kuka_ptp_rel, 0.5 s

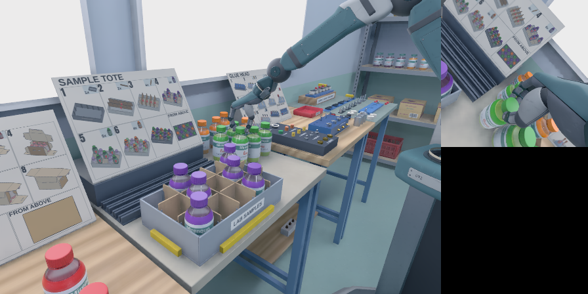R joints 56 28 101 13 0, 410 -494 117, 0 0 -100, 55 -83 0, 28, tips 15 24 124, 22 68 125, 4 67 125. Torso joints 610. Base. Camera 888 293 412, -42 -83 -37, -90 44 3

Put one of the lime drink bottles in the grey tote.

PTP_REL {A1 -0.03, A2 -5.62, A3 -3.96, A4 9.58, A5 0.02}
GRIP(13.0)
SET_thumb({thumb_x 0.0, thumb_y 1.2, thumb_z -0.9})
